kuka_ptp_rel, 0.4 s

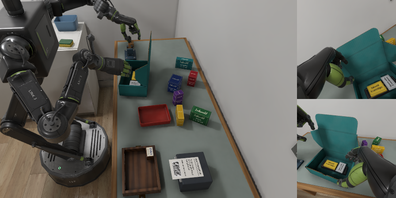R joints 51 53 -55 139 37 -72 97, 421 -82 177, 13 58 -80, 99 -14 6, 71, tips 15 5 125, 21 91 126, 4 92 126, -12 93 122, -28 94 107. L joints 84 47 -77 125 41 -67 75, 506 78 244, 30 -26 -92, -92 18 -36, 26, tips 15 -18 124, 15 -74 125, 6 -43 74, -10 -40 66, -21 -39 60. Torso joints 436. Base. Camera 475 -893 789, 8 69 -72, 99 -11 1

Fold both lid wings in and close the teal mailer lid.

R: PTP_REL {A1 10.75, A2 -18.07, A3 -8.91, A4 -8.61, A5 -3.40, A6 -20.83, A7 -1.09}
R: GRIP(79.0)
R: SET_thumb({thumb_x 0.0, thumb_y -4.1, thumb_z -1.3})
R: SET_index({index_x 0.0, index_y 1.5, index_z -1.0})
R: SET_middle({middle_x 0.0, middle_y 1.7, middle_z -0.5})
R: SET_little({little_x 0.0, little_y 0.9, little_z 0.0})
L: PTP_REL {A1 7.10, A2 -4.02, A3 2.66, A4 -7.94, A5 8.17, A6 -0.66, A7 -4.99}
L: GRIP(16.9)
L: SET_thumb({thumb_x 0.2, thumb_y -5.2, thumb_z 0.1})
L: SET_index({index_x 0.0, index_y 4.4, index_z 0.0})
L: SET_ring({ring_x 0.0, ring_y -1.1, ring_z 0.0})
